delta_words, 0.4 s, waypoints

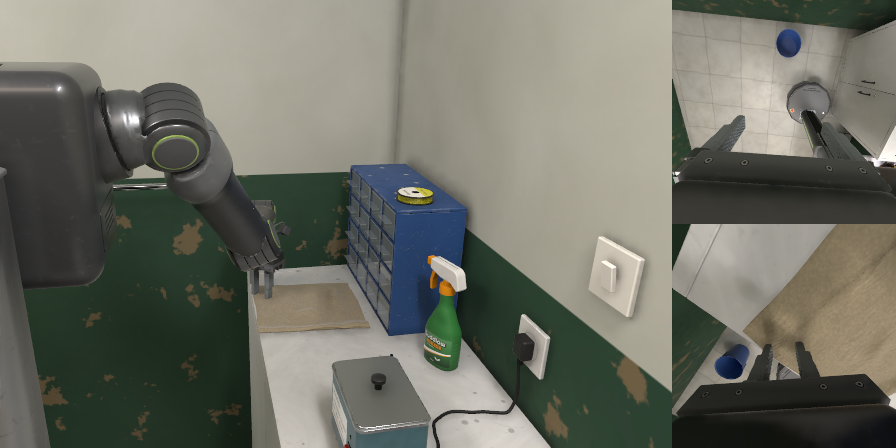R -172 661 1320, 0 100 0, 84 0 -54, 32. L -819 205 902, 0 100 0, 98 0 22, 110. Camera 1576, 1 34 94, 100 -3 0

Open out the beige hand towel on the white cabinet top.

R right 3 down 1 near 5 close 7 L right 0
